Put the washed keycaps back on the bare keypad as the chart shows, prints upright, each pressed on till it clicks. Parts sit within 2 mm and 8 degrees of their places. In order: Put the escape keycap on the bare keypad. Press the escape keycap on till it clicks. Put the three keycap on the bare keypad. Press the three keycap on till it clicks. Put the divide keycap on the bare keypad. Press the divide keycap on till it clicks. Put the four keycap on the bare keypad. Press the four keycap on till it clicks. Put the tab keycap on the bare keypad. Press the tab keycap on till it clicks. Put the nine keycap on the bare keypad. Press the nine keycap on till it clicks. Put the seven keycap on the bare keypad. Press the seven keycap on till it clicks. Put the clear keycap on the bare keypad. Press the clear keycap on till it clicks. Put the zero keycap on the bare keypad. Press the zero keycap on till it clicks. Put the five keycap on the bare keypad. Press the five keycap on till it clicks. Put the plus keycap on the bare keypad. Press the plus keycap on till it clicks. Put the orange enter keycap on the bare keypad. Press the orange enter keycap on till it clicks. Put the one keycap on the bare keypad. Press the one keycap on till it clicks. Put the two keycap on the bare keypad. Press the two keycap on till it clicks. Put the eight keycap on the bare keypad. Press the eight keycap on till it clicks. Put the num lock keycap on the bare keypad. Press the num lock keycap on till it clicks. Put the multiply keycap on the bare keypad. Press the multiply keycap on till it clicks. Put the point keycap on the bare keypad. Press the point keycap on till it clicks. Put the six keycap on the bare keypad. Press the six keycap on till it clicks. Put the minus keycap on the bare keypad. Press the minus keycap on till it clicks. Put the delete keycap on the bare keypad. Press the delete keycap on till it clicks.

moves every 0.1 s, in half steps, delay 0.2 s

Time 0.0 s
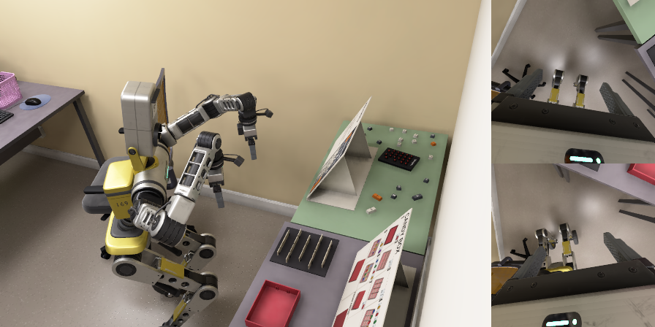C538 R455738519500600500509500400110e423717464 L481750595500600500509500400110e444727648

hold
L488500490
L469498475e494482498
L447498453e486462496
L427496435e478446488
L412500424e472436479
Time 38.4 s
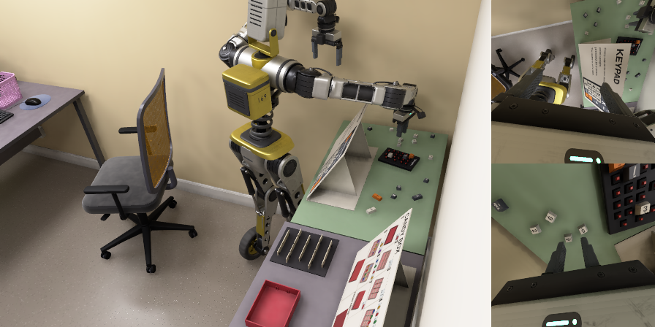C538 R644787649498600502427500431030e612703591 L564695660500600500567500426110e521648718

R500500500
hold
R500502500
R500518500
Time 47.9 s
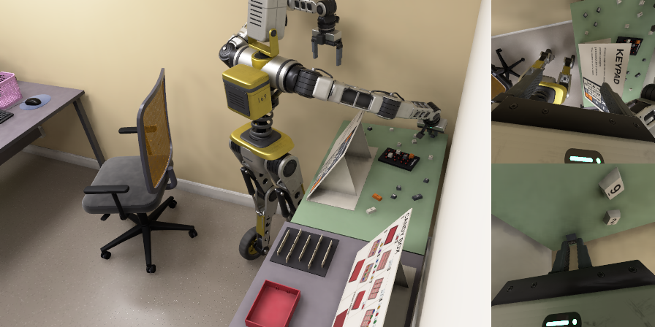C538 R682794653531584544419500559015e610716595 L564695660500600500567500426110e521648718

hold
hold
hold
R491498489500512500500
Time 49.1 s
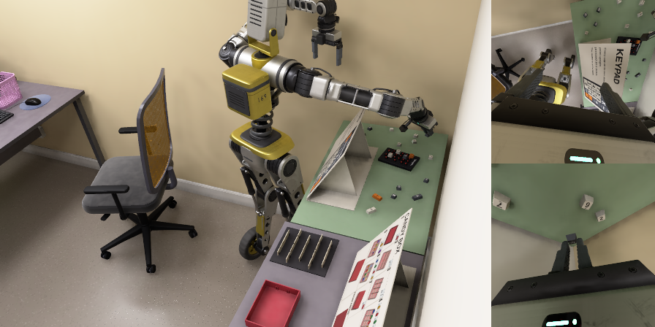C538 R672785642546585527449500586015e608704578 L564695660500600500567500426110e521648718

R448496438500570500500
R448500438500570500500
R446506437500568500500
R446508437500568500500
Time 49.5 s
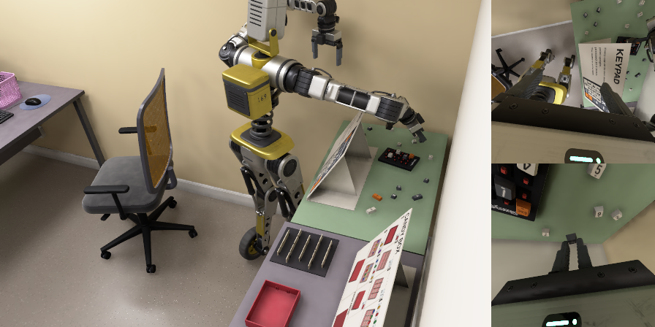C538 R661783628554584499501500600015e604703571 L564695660500600500567500426110e521648718

R447510440499566502500
R451510445499560502500
R460510459499546502500
R475506473500532500500
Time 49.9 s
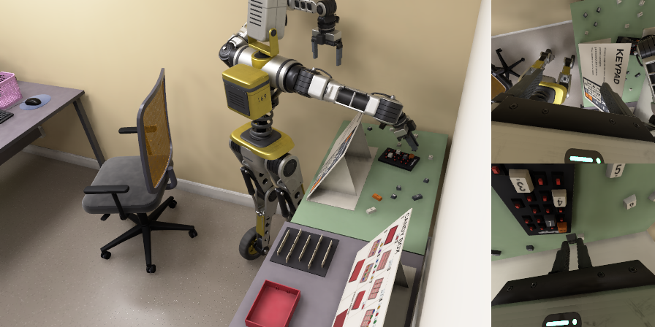C538 R651784617550584477543500591015e603704569 L564695660500600500567500426110e521648718

R488504486500516500500
hold
R498500499
hold
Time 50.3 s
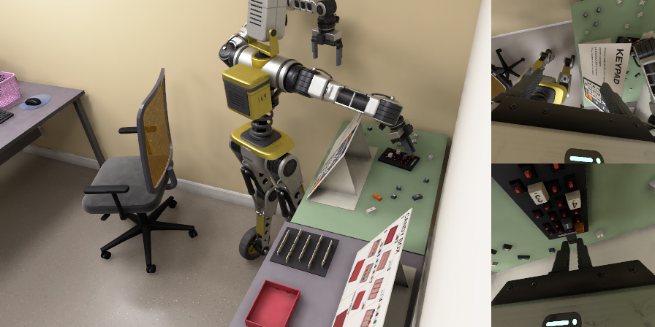C538 R645785610542584465564500577015e603705569 L564695660500600500567500426110e521648718

hold
R500508500
R500514500
R498516499
R500514500
R500510500
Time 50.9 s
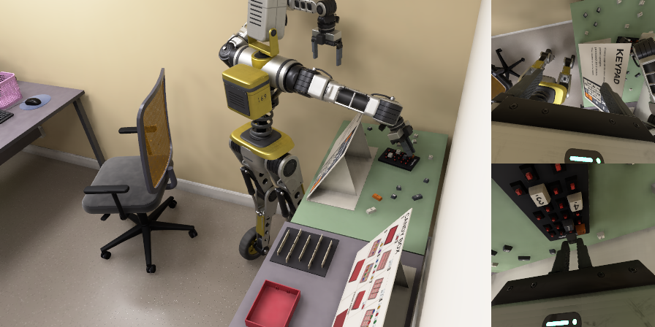C538 R645787610542584465564500577015e603705569 L564695660500600500567500426110e521648718

R500506500500500500504
hold
hold
R500492500
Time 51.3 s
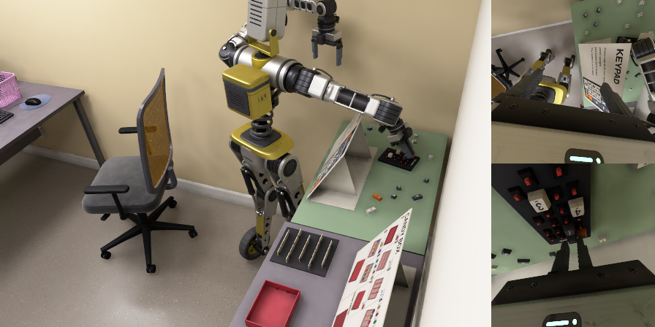C538 R645789610542584465564500577016e603706570 L564695660500600500567500426110e521648718

R500486500
R500488500
hold
hold
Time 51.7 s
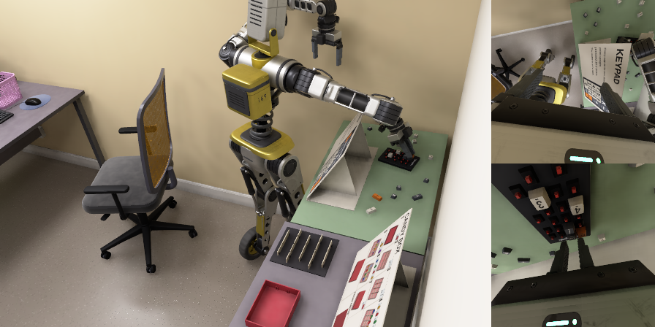C538 R644788610542584465564500577019e603705570 L564695660500600500567500426110e521648718

R500500500500500500481
hold
hold
hold
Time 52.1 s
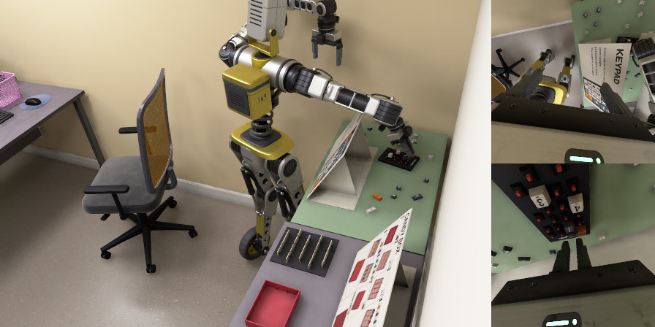C538 R644787610542584465564500577000e603705569 L564695660500600500567500426110e521648718

hold
R503514500
R503528500e506506512
R501524498
R500514500
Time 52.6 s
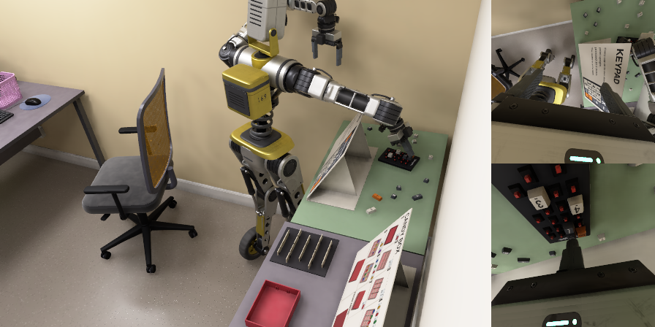C538 R645789610542584465564500577000e603706570 L564695660500600500567500426110e521648718

hold
hold
R504490505502496504530
R508468516505492506500
R521462537511482513500
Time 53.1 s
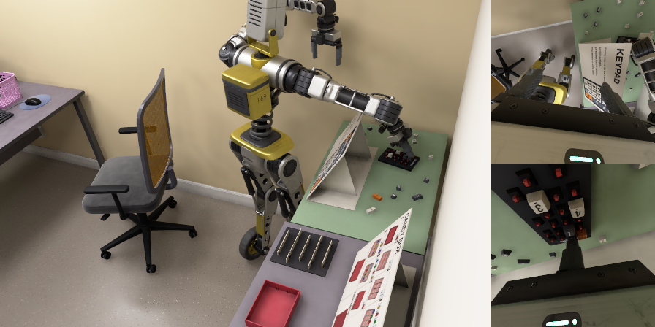C538 R645790610543583465564500577000e603706571 L564695660500600500567500426110e521648718

R527474556515470523500
R535488569516464529500
R537498576517462532500
R538506578514460535500
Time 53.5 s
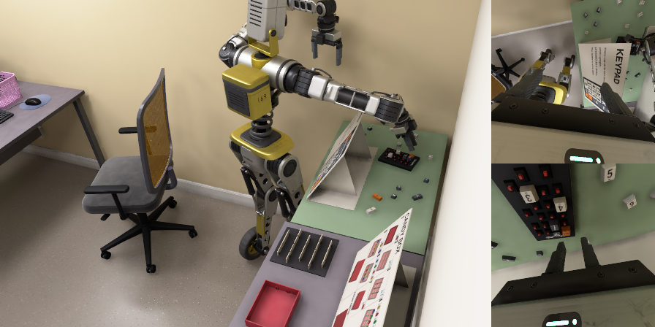C538 R648784617538590476553500585030e604703570 L564695660500600500567500426110e521648718

R536510577512460535500
R527516573510462534500
R518518567508466530500
R510516549504472522500
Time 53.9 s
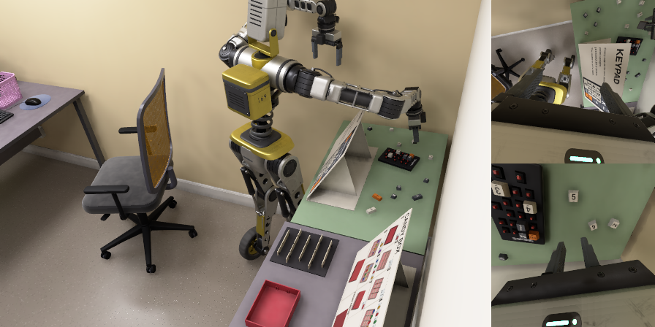C538 R657785635515599495524501597030e608706580 L564695660500600500567500426110e521648718

R504510532502482514500
R502504514501492506500
hold
hold
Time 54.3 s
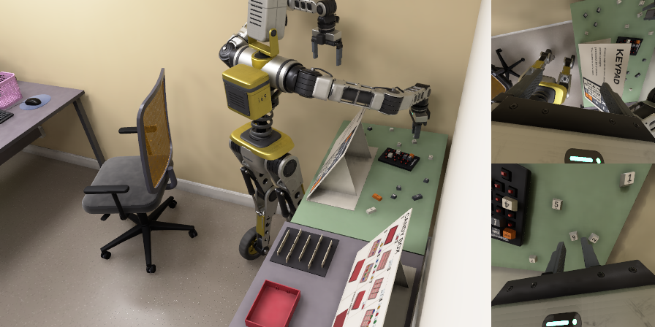C538 R659788645500600500507500600030e611711594 L564695660500600500567500426110e521648718

R500500500500500500500
hold
R500504500
R501520498
R501536498
R500538500
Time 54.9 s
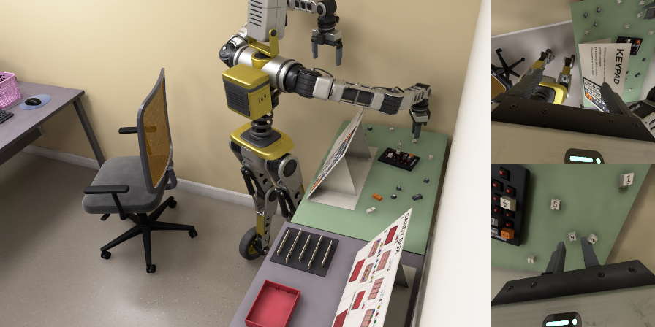C538 R659789645500600500506500600030e611711595 L564695660500600500567500426110e521648718

R500528500
R500516500
R500508500
hold
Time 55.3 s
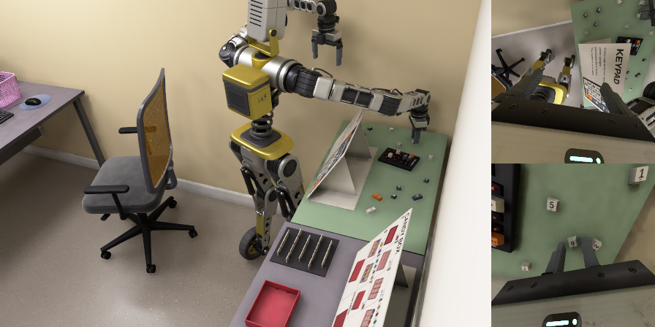C538 R659795645500600500506500600030e611714598 L564695660500600500567500426110e521648718

hold
R500500500500500500482
hold
hold
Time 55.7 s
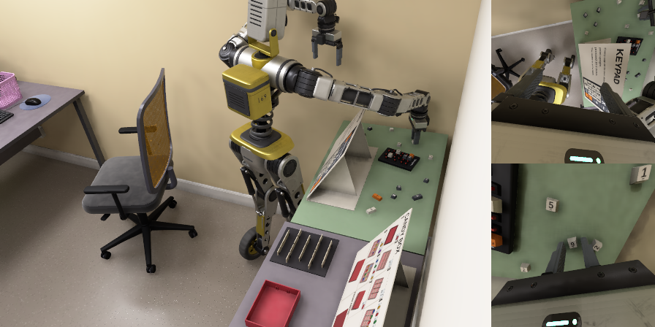C538 R659796645500600500506500600030e611714598 L564695660500600500567500426110e521648718

hold
R500496500
R500470500500500500497
R500446500
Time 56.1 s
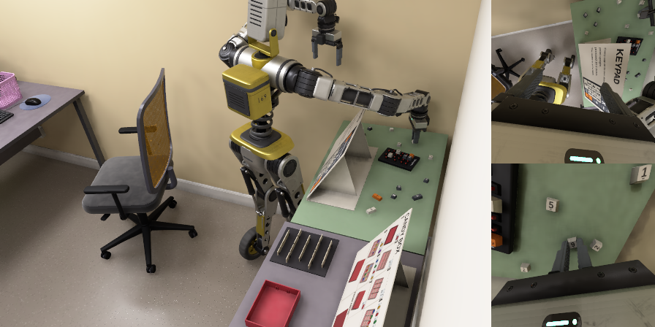C538 R659796645500600500506500600015e611714598 L564695660500600500567500426110e521648718

R498456499
hold
hold
R502500501
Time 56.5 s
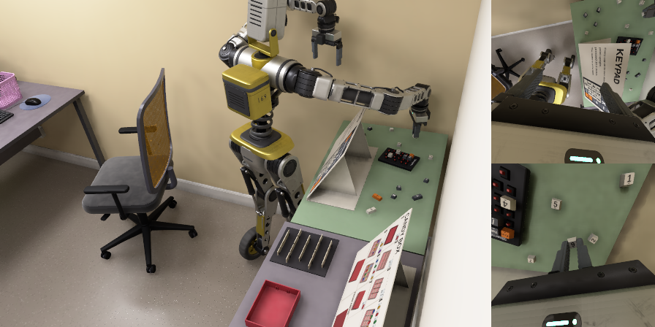C538 R659788644500600500506500600015e611711595 L564695660500600500567500426110e521648718

hold
hold
hold
R495498494500482500500
R487496484500464500500
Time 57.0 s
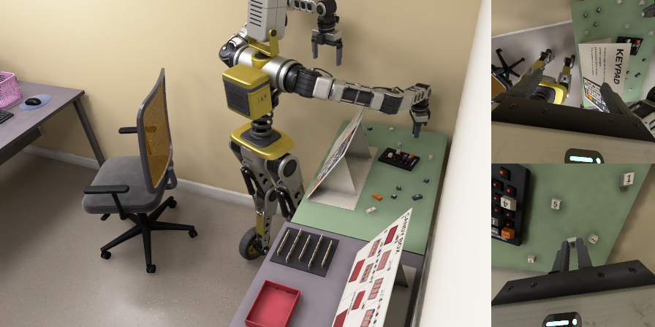C538 R659788645500600500506500600015e611711595 L564695660500600500567500426110e521648718

R480492473500444500500e497482463
R473490469502428501500
R469490464502416501500
R466492461499412502500
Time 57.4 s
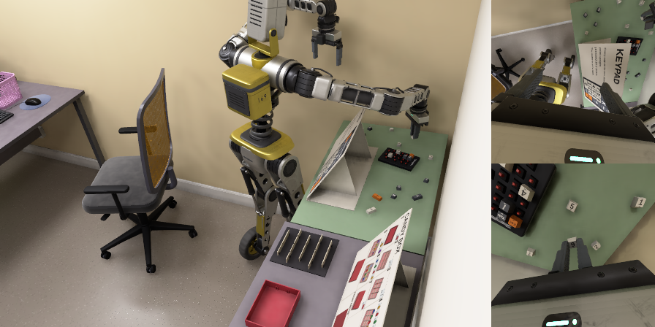C538 R656787641500600500475500597015e611709591 L564695660500600500567500426110e521648718

R468492462499410502500
R468494462500410500500
R469496461502410501500
R467498460500410500500
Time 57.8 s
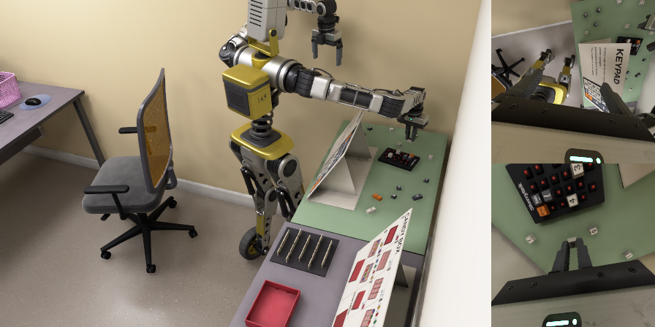C538 R649785633500600500422500562015e608706580 L564695660500600500567500426110e521648718

R468500462500408500500
R468502462499408502500
R467506460499410502500
R469508461502412501500
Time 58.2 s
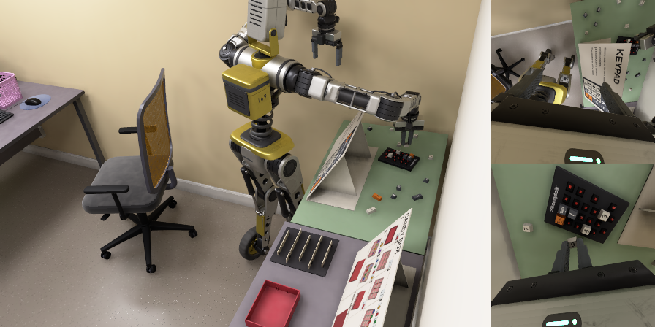C538 R642785625501600500400501500015e604702571 L564695660500600500567500426110e521648718

R469508464502414501500
R472508467499422502500
R479506475499442502500
R487504484500462500500
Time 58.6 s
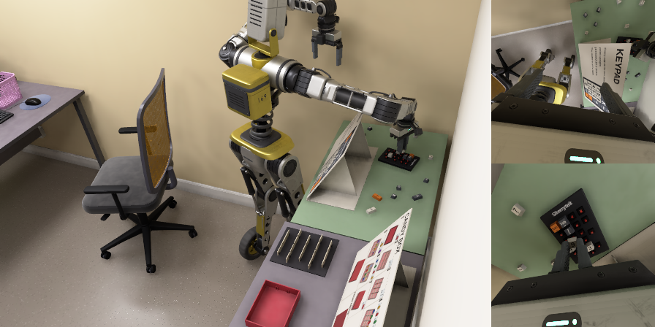C538 R635786616500600500420500440015e600699564 L564695660500600500567500426110e521648718

R493502493500480500500
hold
hold
R500500500500500500500
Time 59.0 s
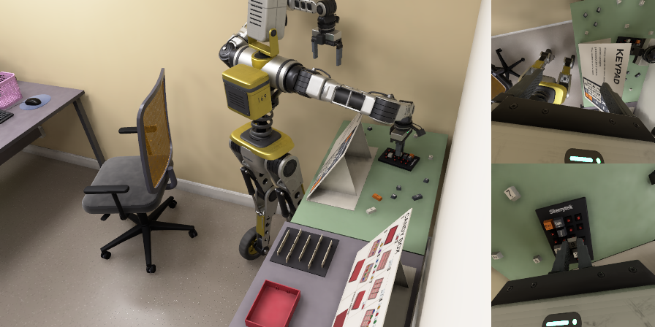C538 R633787614500600500437500422015e598697561 L564695660500600500567500426110e521648718

hold
R500506500500502500500
R500514500
R500520500
R500520500
R500514500500500500497
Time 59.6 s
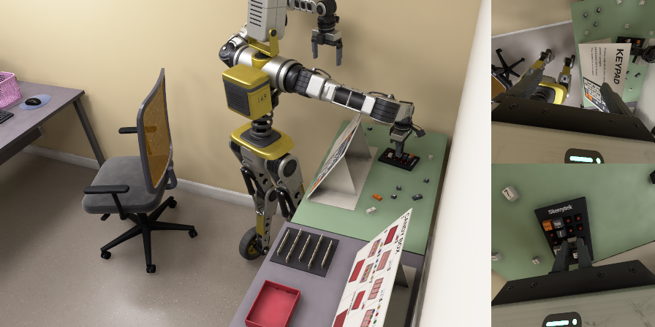C538 R633788614500600500437500423015e598698561 L564695660500600500567500426110e521648718

R500508500500500500514
R500504500500500500504
R500498500
R500488500
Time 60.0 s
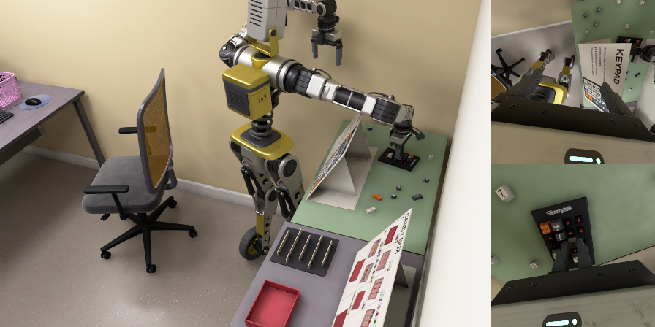C538 R633791614500600500436500423017e599699562 L564695660500600500567500426110e521648718

R500478500
R500484500
hold
hold
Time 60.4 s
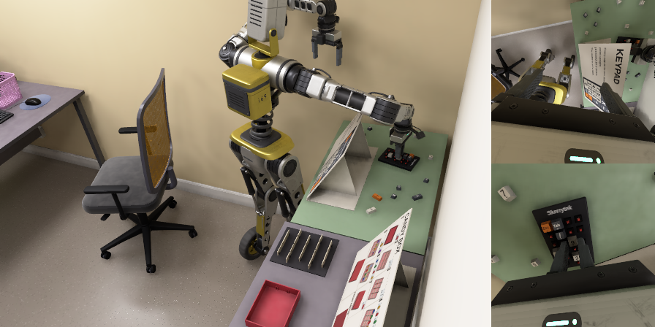C538 R633789613500600500436500423019e598698562 L564695660500600500567500426110e521648718

R502500501500500500481
hold
hold
hold
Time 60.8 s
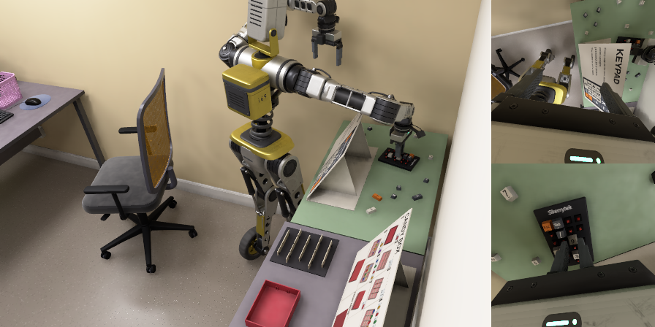C538 R633789613500600500436499423004e598698561 L564695660500600500567500426110e521648718

R500502500
R500516500
R501528498
R501522498
R501514498
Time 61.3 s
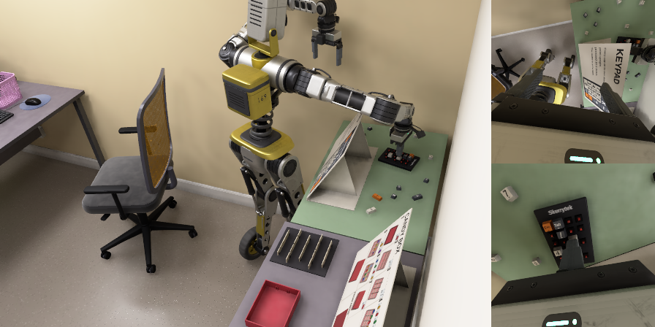C538 R633790614500600500436500423000e599699562 L564695660500600500567500426110e521648718

hold
hold
R513488499500498500530
R533464502500494500500
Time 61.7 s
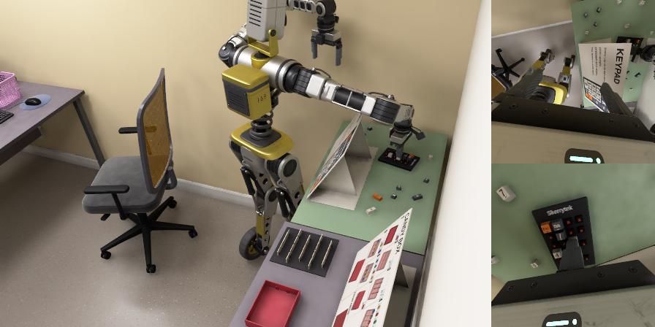C538 R633791614500600500436500423000e599699562 L564695660500600500567500426110e521648718

R572460502501484498500
R602476501500478500500e529510543
R616498502500474500500
R615512504500476500500
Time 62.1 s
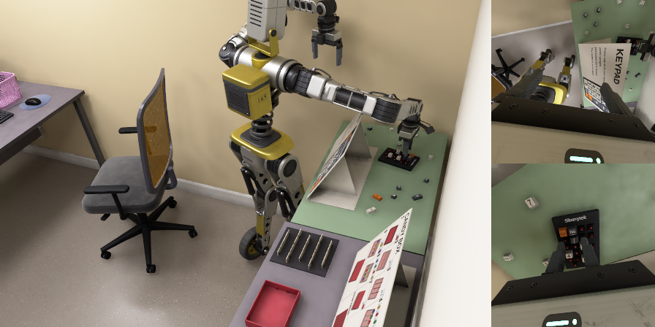C538 R641786614500600500441500419030e600699564 L564695660500600500567500426110e521648718

R588518501500482500500
R558514502500488497500
R527510500500492497500
hold
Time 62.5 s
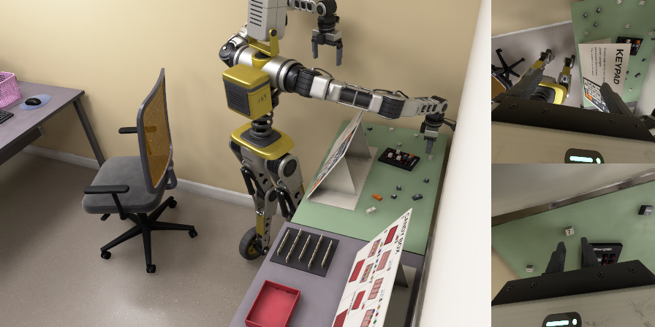C538 R664787614499600500456500410030e607705578 L564695660500600500567500426110e521648718

hold
R500500500
R500504500
R500520500
R500534497
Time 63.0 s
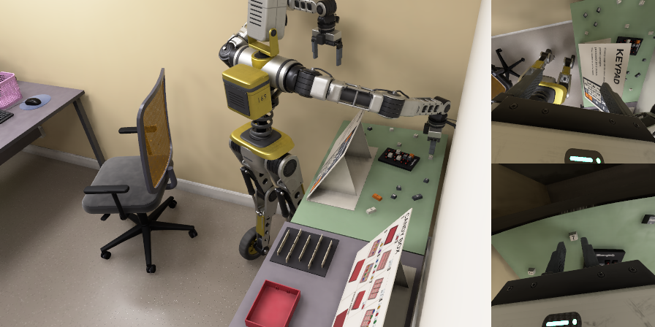C538 R667788614500600500458500409030e608706581 L564695660500600500567500426110e521648718

R500536497
R498528499
R499516502
R500506500
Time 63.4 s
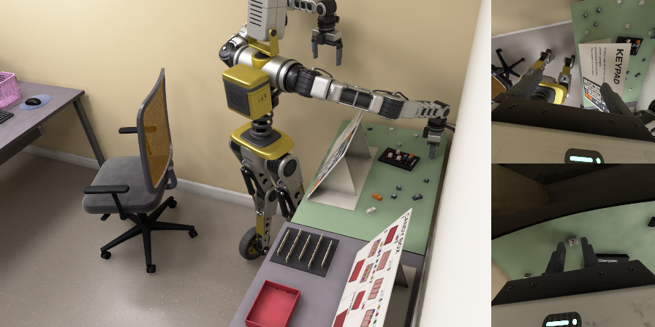C538 R667794614500600500458500409030e609709583 L564695660500600500567500426110e521648718

R500502500
hold
R500500500500500500482
hold
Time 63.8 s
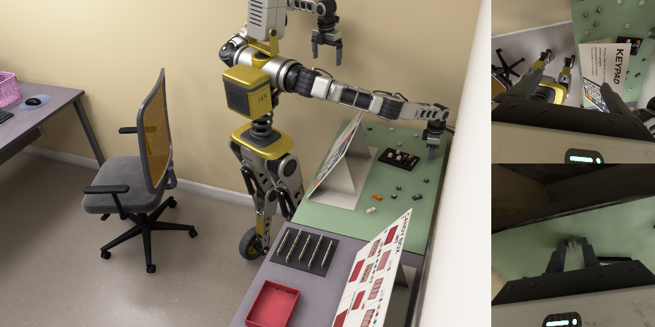C538 R666796614500600500458500409030e609710584 L564695660500600500567500426110e521648718

hold
hold
R500484500
R500456500
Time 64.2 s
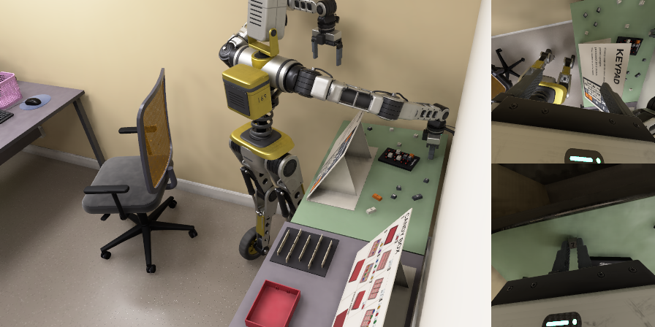C538 R666796614500600500458500409014e609710584 L564695660500600500567500426110e521648718

R501448498
R500470500
hold
hold
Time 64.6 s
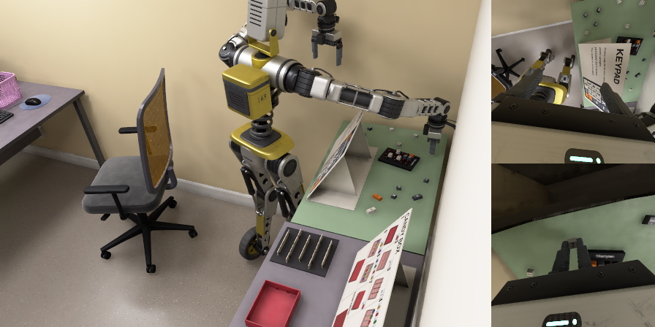C538 R666788614500600500458500409014e608707581 L564695660500600500567500426110e521648718

hold
R482494504500504500500
R461490509500510500500
R436486514500518500500
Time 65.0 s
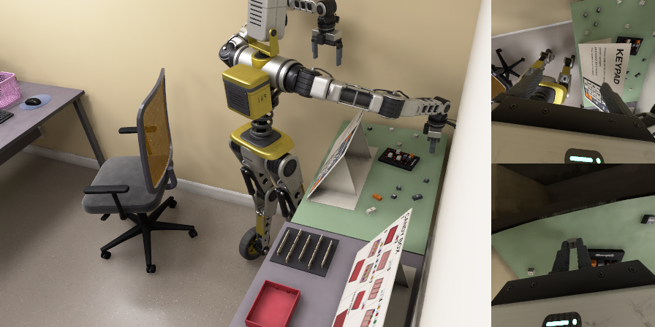C538 R666788614500600500458500409014e608706581 L564695660500600500567500426110e521648718

R418488518500522500500
R412494521500524500500
R416504521499522502500
R434508517500518503500
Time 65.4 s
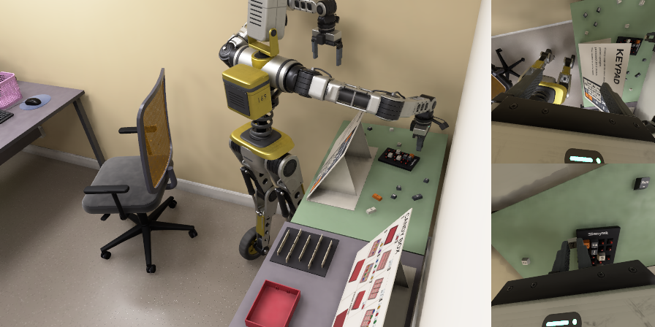C538 R652785618501600500446500416014e605702572 L564695660500600500567500426110e521648718

R456508510502512501500
R479504505
R493502503
hold
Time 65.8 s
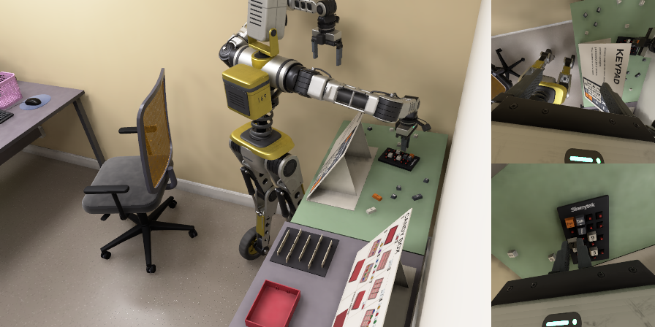C538 R639786620500600500437500423014e602701567 L564695660500600500567500426110e521648718

hold
R499508502
R497516500
R498520499
R501520498
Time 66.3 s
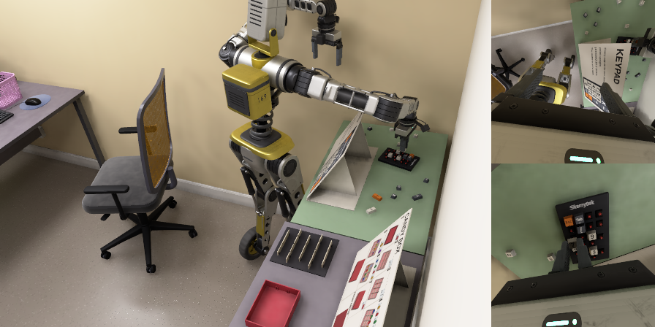C538 R639787621500600500437500423014e602701567 L564695660500600500567500426110e521648718

R502514501
R500508500500500500504
hold
R500500500
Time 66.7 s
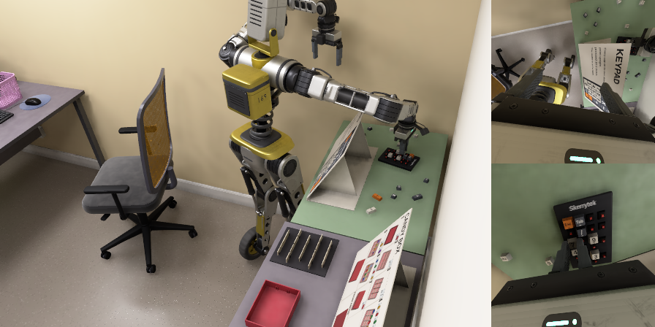C538 R639791621500600500437500423014e603702568 L564695660500600500567500426110e521648718

R500488500
R500480500
R500484500
hold
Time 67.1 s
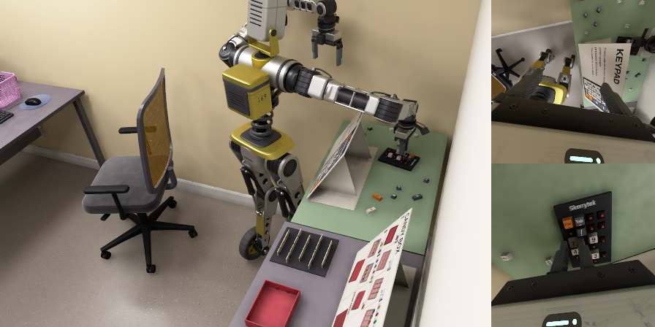C538 R639790621500600500437500423018e603702568 L564695660500600500567500426110e521648718

hold
hold
R500500500500500500481
hold
hold
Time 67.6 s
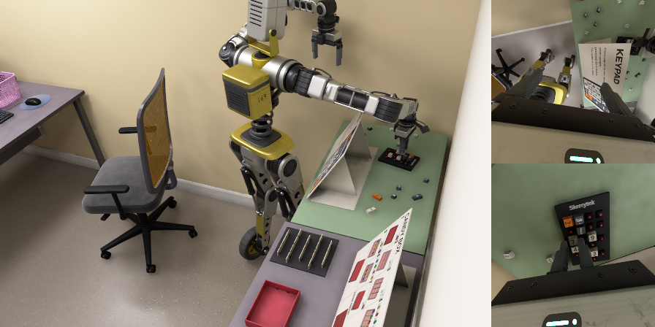C538 R639789621500600500437500423018e602701568 L564695660500600500567500426110e521648718

hold
R500508500
R500524500
R500528500
hold
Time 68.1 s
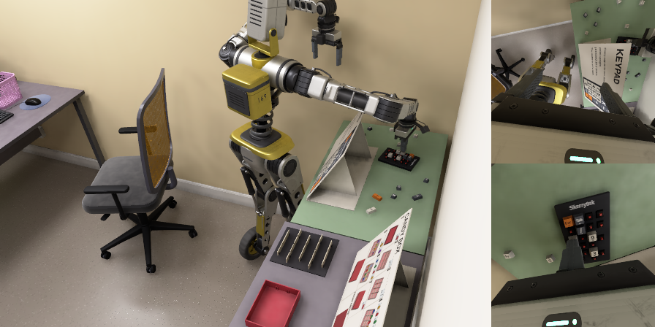C538 R639789621500600500437500423000e602702568 L564695660500600500567500426110e521648718

hold
hold
hold
R496490492499504502530
